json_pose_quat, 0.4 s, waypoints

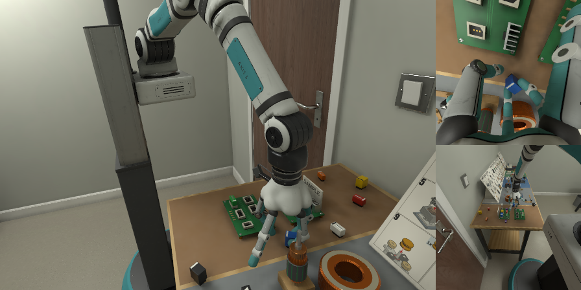R 213 -602 32, 0 0 -100, 70 -72 0, 38, tips 0 -27 146, 113 -36 129, 17 21 147, -17 21 146, -111 -36 131. Base. Camera -44 -975 458, 27 87 -40, 94 -33 -8
{"arm": {"position": [0.213, -0.602, 0.032], "rotation": [0.002, -0.926, -0.377, 0.000], "gripper": 0.038, "thumb": [0.000, -0.027, 0.146], "index": [0.113, -0.036, 0.129], "middle": [0.017, 0.021, 0.147], "ring": [-0.017, 0.021, 0.146], "little": [-0.111, -0.036, 0.131]}, "base": [0.000, 0.000, 0.000]}

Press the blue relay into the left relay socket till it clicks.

{"arm": {"position": [0.210, -0.599, 0.032], "gripper": 0.043, "thumb": [0.000, -0.030, 0.147], "index": [0.113, -0.037, 0.129], "middle": [0.014, 0.025, 0.145], "ring": [-0.014, 0.024, 0.146], "little": [-0.112, -0.037, 0.129]}, "base": [0.001, 0.000, 0.000]}
